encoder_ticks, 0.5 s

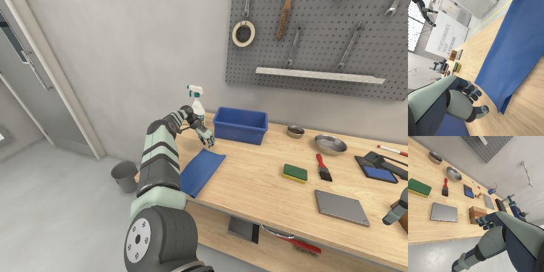R joints 140 -6 67 74 70 -19 -9, 530 56 266, 0 0 -100, 100 0 0, 81, tips 13 -10 103, 18 89 104, 3 90 105, -11 90 102. L joints 130 76 -7 39 -33 -79 -102, 381 647 48, 23 6 -97, -46 88 -5, 22, tips 13 -23 104, 18 -57 105, 3 -57 106, -10 -57 102. Torso joints 736. Camera 92 83 583, 35 72 -60, 90 -43 0
3645,1974,2807,2889,2839,1826,1948,81,13,-10,103,18,89,104,3,90,105,-11,90,102,3528,2909,1968,2492,1669,1147,884,22,13,-23,104,18,-57,105,3,-57,106,-10,-57,102,736

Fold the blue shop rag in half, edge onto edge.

3645,1974,2807,2889,2839,1826,1948,81,13,-10,103,18,89,104,3,90,105,-11,90,102,3552,2927,1927,2520,1626,1173,920,22,13,-22,105,18,-56,105,4,-57,106,-10,-57,102,736
